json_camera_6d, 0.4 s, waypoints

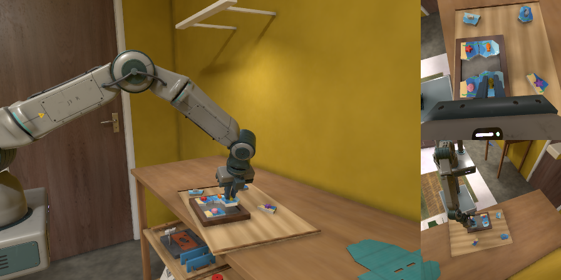R 65 182 957, -13 76 64, 95 -9 29, 12. Camera 423, -4 -98 -17
{"arm": {"position": [0.065, 0.182, 0.957], "rotation": [-0.273, -0.648, 0.711, 0.954, -0.086, 0.288], "gripper": 0.012}}

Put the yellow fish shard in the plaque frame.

{"arm": {"position": [0.066, 0.198, 0.960], "rotation": [-0.267, -0.651, 0.710, 0.955, -0.083, 0.284], "gripper": 0.000}}
